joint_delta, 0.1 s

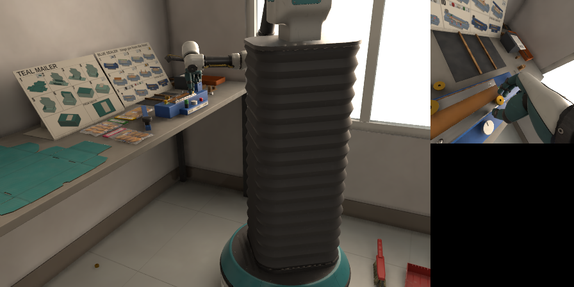R joints -2 19 95 -18 -96 92, 340 -447 865, -1 0 -100, -7 -100 0, 35, tips 17 19 125, 24 69 126, 6 69 125, -10 40 66, -21 39 59. Torso joints 459. Base. Camera 395 1231 1277, -9 -92 -38, -99 11 -5

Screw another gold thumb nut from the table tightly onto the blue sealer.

R395567586575669325496t499505499i500501500m500501500r500500500l500500500 B500500500
